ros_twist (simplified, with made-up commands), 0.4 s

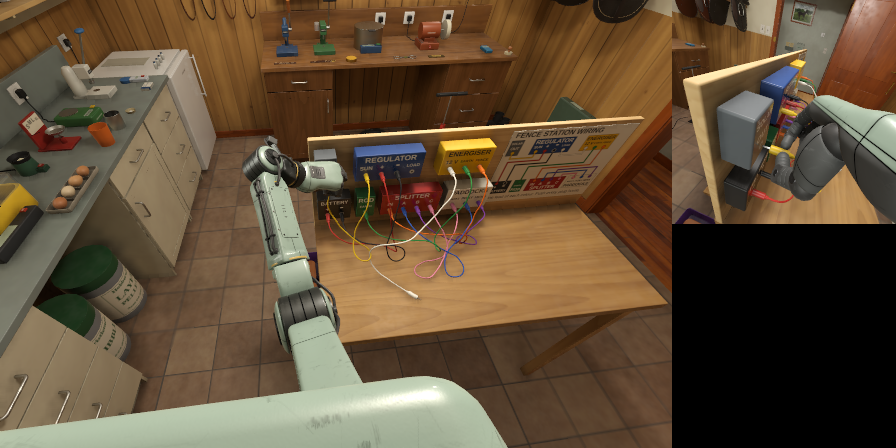R 99 744 264, 16 41 -90, 99 0 17, 0, tips 23 41 129, 25 66 131, 8 54 78, -14 51 70. Base. Head 83 48. Camera 39 79 847, 8 66 -74, 99 -12 0

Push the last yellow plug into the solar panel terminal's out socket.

twist: {linear: {x: 0.002, y: 0.009, z: -0.001}, angular: {x: 0.00, y: 0.00, z: -0.01}}
gripper: {position: 0.000}
thumb: {thumb_x: 0.000, thumb_y: 0.000, thumb_z: 0.000}
index: {index_x: 0.000, index_y: 0.000, index_z: 0.000}
middle: {middle_x: 0.000, middle_y: 0.000, middle_z: 0.000}
ring: {ring_x: 0.000, ring_y: 0.000, ring_z: 0.000}
cmd_vel: {linear: {x: 0.000, y: 0.000}, angular: {z: 0.000}}
head: {pan: 0.00, tilt: 0.00}
